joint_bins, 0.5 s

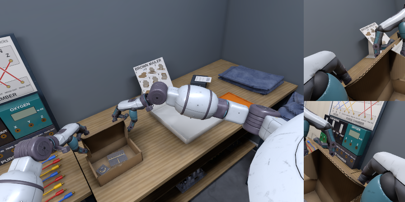R joints 88 38 -57 92 73 -49 12, 851 -37 176, 9 38 -92, 78 55 30, 31, tips 22 22 153, 22 92 155, 9 54 91. L joints 84 46 -50 92 83 -50 -1, 851 148 180, 10 -39 -92, -77 55 -32, 31, tips 23 -22 153, 22 -93 154, 9 -54 91. Torso joints 454. Base. Camera 151 202 808, 70 -42 -57, -57 -82 -9

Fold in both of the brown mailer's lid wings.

124 131 128 134 127 130 130 62 127 128 129 128 128 128 128 128 129 124 131 128 134 129 129 128 62 127 127 128 128 128 128 128 127 130 128 128 128 128
